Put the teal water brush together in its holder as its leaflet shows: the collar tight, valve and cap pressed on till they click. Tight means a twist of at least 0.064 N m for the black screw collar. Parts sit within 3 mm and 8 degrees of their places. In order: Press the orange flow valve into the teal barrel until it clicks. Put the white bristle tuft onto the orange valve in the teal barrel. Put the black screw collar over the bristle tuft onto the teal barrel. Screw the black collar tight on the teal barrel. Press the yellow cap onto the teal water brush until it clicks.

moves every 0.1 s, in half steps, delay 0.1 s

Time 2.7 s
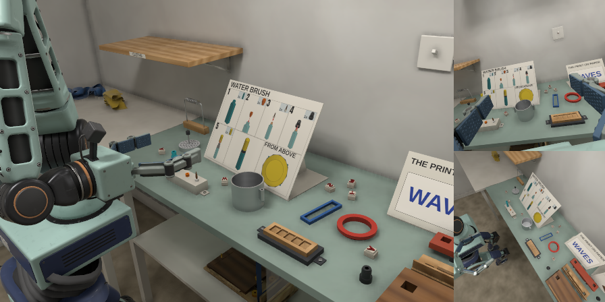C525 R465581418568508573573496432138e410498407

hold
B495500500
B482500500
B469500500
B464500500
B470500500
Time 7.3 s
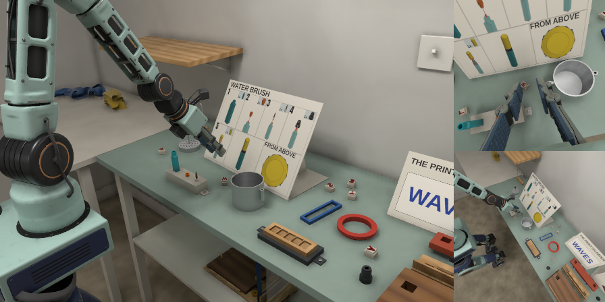C525 R480623507545580540567500425031e409497445

R476502519500506500500
R476500519501506498500
R475500521501506498500
R463502525500506500500
R453504525500510500500
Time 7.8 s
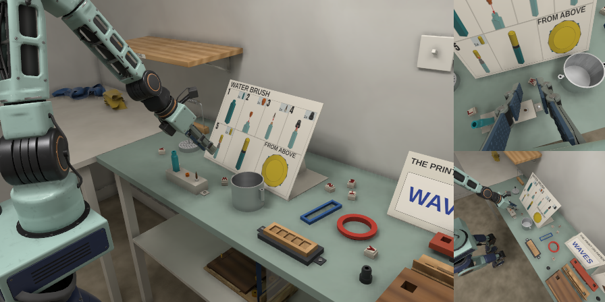C525 R473624513548580537562500422031e397499454

R446502525500512500500
R441502523500512500500
R443502518501510498500
R451502512501508498500
R459502508500508500500
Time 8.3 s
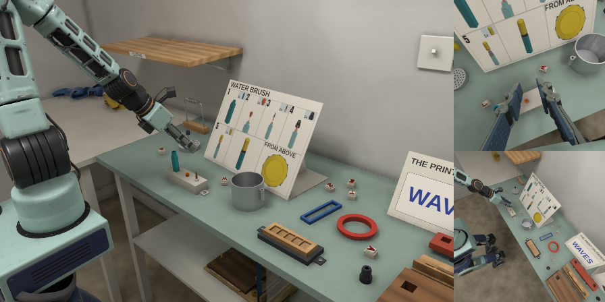C525 R458624518551579533554500416031e377503460

R473504505499506502500
R482502502
R491500501500502500500
hold
hold
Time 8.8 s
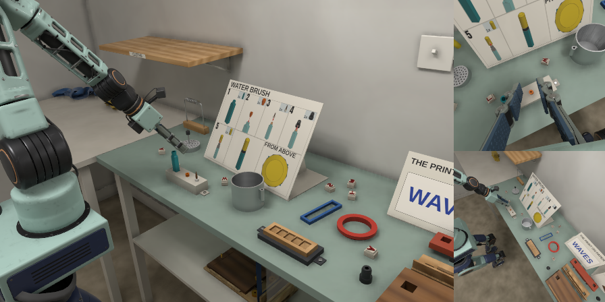C525 R452625519552580530550500413031e370505459

hold
R503516503
R506532506
R509550512
R508562513e493546572
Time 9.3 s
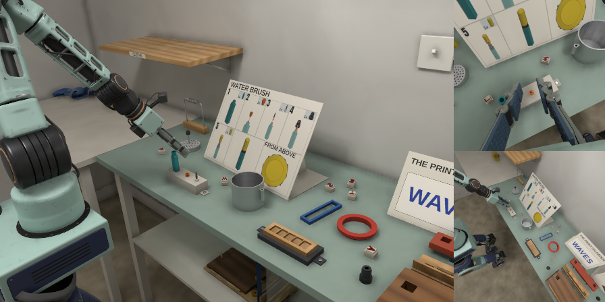C525 R453629520553580530550500413031e370507464

R506566513e486554574
R503558510e484554562
R505546504e482550549
R503536503e482544538
R502526501e485532524
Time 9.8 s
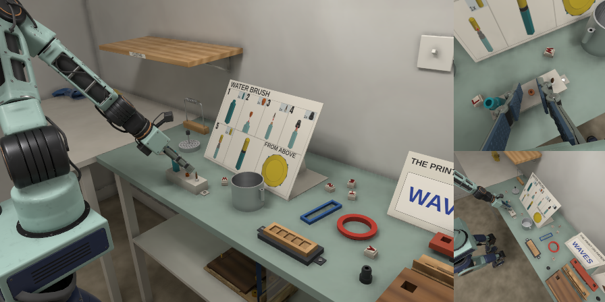C525 R455645523553580530550500413031e365521481

R500516500e491520514
R498508499500498500500e495510507
Re497502501
hold
hold
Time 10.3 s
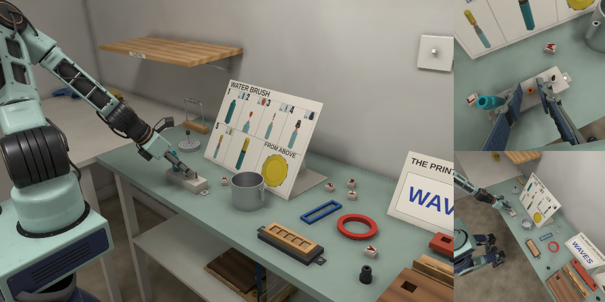C525 R455648523552579531551500414031e363526485

R502498501500500500479
hold
R500500500
hold
R500498500
